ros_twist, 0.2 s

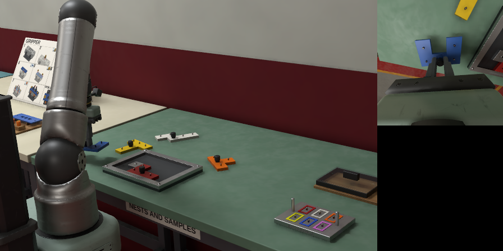R 388 389 69, 0 0 -100, 34 -94 0, 16. Camera -665 -1121 695, 68 67 -31, 69 -72 -6

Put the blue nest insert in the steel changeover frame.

twist: {linear: {x: -0.001, y: 0.000, z: 0.006}, angular: {x: 0.00, y: 0.00, z: 0.00}}
gripper: {position: 0.000}
